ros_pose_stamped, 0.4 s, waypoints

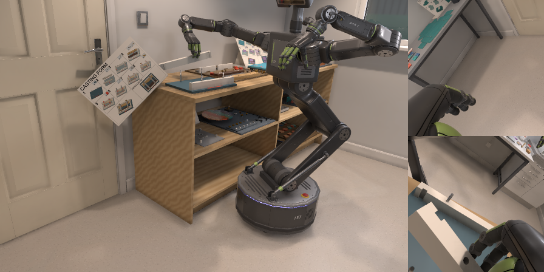R 466 -379 990, 0 -1 -100, -29 96 -1, 16, tips 21 29 124, 25 63 125, 0 59 124, -10 41 58, -21 38 54. L 283 431 1057, 0 1 -100, -100 0 0, 96, tips 15 12 123, 21 -106 124, 4 -106 125, -13 -107 122, -28 -104 102. Base. Camera 1008 1546 1254, -29 -88 -37, -96 29 3
right_pose: {position: {x: 0.4660, y: -0.3793, z: 0.9904}, orientation: {x: -0.148, y: 0.989, z: -0.003, w: 0.000}}
right_gripper: {position: 0.0163}
right_thumb: {thumb_x: 0.0211, thumb_y: 0.0295, thumb_z: 0.1241}
right_index: {index_x: 0.0254, index_y: 0.0631, index_z: 0.1251}
right_middle: {middle_x: -0.0002, middle_y: 0.0586, middle_z: 0.1237}
right_ring: {ring_x: -0.0098, ring_y: 0.0408, ring_z: 0.0581}
right_little: {little_x: -0.0211, little_y: 0.0378, little_z: 0.0544}
left_pose: {position: {x: 0.2829, y: 0.4310, z: 1.0572}, orientation: {x: -0.707, y: 0.707, z: 0.002, w: 0.001}}
left_gripper: {position: 0.0960}
left_thumb: {thumb_x: 0.0151, thumb_y: 0.0120, thumb_z: 0.1231}
left_index: {index_x: 0.0211, index_y: -0.1057, index_z: 0.1242}
left_middle: {middle_x: 0.0040, middle_y: -0.1062, middle_z: 0.1253}
left_ring: {ring_x: -0.0125, ring_y: -0.1069, ring_z: 0.1215}
left_little: {little_x: -0.0281, little_y: -0.1044, little_z: 0.1022}
base: {forward: 0.0000, left: 0.0000, turn_left: 0.000}

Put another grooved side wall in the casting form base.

right_pose: {position: {x: 0.4859, y: -0.3692, z: 0.9716}, orientation: {x: -0.213, y: 0.977, z: -0.004, w: 0.001}}
right_gripper: {position: 0.0011}
right_thumb: {thumb_x: 0.0203, thumb_y: 0.0703, thumb_z: 0.1028}
right_index: {index_x: 0.0207, index_y: 0.0411, index_z: 0.1160}
right_middle: {middle_x: 0.0053, middle_y: 0.0423, middle_z: 0.1141}
right_ring: {ring_x: -0.0100, ring_y: 0.0409, ring_z: 0.0577}
right_little: {little_x: -0.0212, little_y: 0.0379, little_z: 0.0548}
left_pose: {position: {x: 0.2833, y: 0.4316, z: 1.0568}, orientation: {x: -0.707, y: 0.707, z: 0.002, w: 0.002}}
base: {forward: -0.0003, left: 0.0000, turn_left: 0.000}
